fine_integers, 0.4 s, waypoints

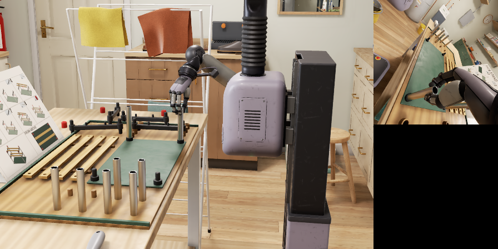R 294 -287 131, 3 0 -100, 43 90 2, 15, tips 13 24 105, 20 52 105, 6 52 106, -8 37 47. Base. Camera 15 1358 556, 15 -95 -27, -99 -16 0
29425,-28744,13088,6899,30307,134,1550,1327,2395,10467,2027,5172,10546,569,5237,10560,-830,3661,4662,0,0,0

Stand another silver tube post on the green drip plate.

31141,-24712,16742,6463,30402,156,2878,1321,1914,10463,2027,5972,10546,569,6037,10560,-830,3561,5062,-6,-11,-1
